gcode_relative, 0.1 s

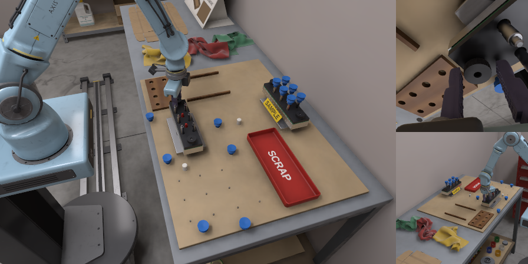R 491 105 95, 0 0 -100, -48 -87 0, 36. Base. Camera 368 -617 683, 18 66 -73, 96 -27 -2

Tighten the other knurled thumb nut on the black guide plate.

G91 G1 X-3.2 Y0.5 Z0.1 A0.0 B0.2 C12.6 S36.3
